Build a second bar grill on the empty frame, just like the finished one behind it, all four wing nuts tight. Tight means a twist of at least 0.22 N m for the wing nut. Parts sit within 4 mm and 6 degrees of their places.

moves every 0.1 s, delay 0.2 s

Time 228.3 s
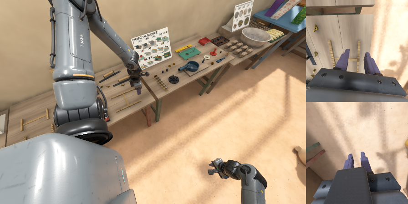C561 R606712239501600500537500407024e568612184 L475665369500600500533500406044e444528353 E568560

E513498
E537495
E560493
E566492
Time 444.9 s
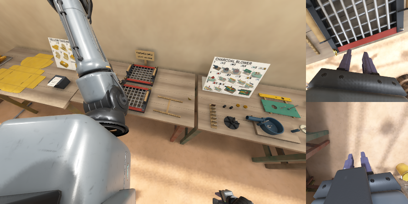C558 R605710206500600500507500400024e552610165 L444665355499600500571501430034e443520355 E585558

B545466472
B540470476
B533476481
B524483486
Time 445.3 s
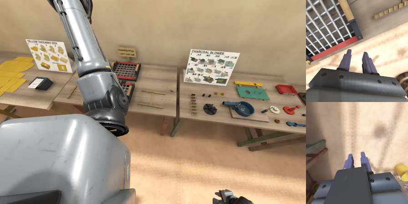C558 R598713209500600500509500400024e548613165 L435668356499600500572501431034e438522355 E585558

B514490491
hold
hold
hold
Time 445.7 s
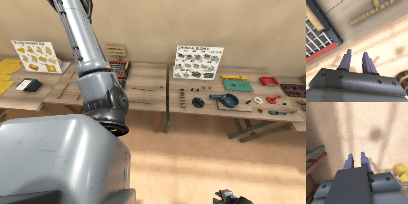C558 R600710209501600500510500400024e548610168 L436665355499600500573501431034e434519355 E585558

hold
hold
hold
L500500500
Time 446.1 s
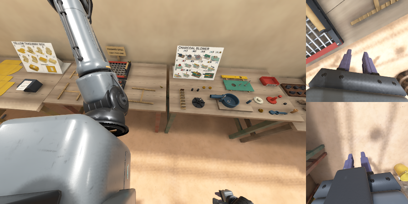C558 R599710210500600500510500401024e548610168 L435665355499600500573501431034e434519355 E585558

hold
hold
hold
L503500503500498500500
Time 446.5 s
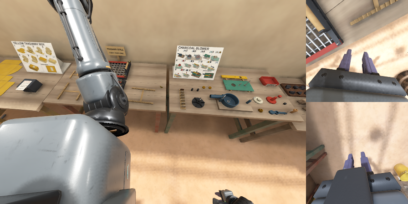C558 R599710210500600500510500401024e548610168 L435665355499600500573501431034e434519355 E585558

L508501506500495500500
L514501510500491500500
L520502515500488500500
L530502522500483500500
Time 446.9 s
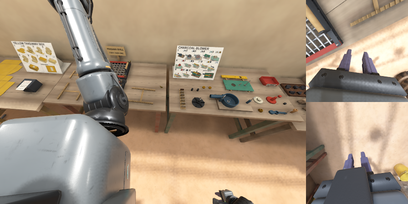C558 R599710210500600500510500401024e548610168 L436665356499600500575501434034e434520356 E585558

L538501527500478500500
L545501532500474500500
L549502535500472500500
L550504537500470500500e505523515
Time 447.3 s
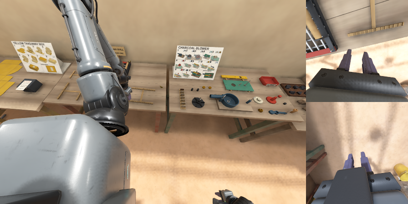C558 R599710210500600500510500401024e548610168 L446666364499600500587501451034e436522358 E585558

L549505538500470500500
L549505538501470500500
L550504538501470500500
L552504537500470500500
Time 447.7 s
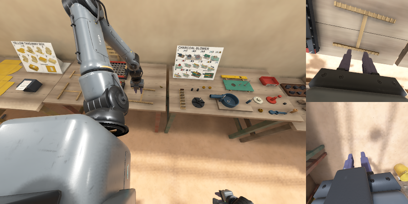C558 R599710210500600500510500401024e548610168 L470667382500600499600500498034e439531364 E585558

L552503537500470500500
L548504535501472500500
L543506531501474500500
L534511525501478500500
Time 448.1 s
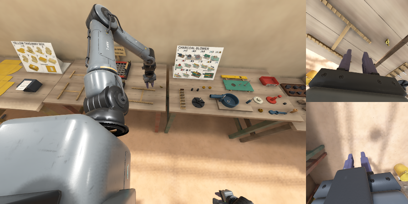C558 R599710210500600500510500401024e548610168 L492669398500600499590501543034e447546372 E585558

L527516520500483500503
L522520517500488500500
L520522515501491500500
L517523512501492500496
